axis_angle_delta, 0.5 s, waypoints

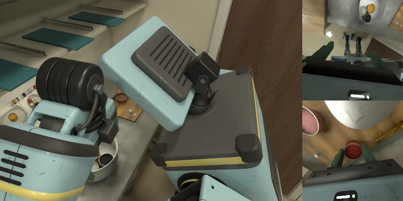R 540 -642 914, 0 0 -100, 88 -48 0, 54. L 309 218 1206, 0 -21 -98, -2 -98 21, 110. Base. Camera 129 464 1582, 22 -75 -63, -95 -31 4

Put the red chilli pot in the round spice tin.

right position: 0.0 -0.1 1.8; gripper: 4.5
left position: 0.0 0.0 0.0
base: 0.0 0.0 0.0
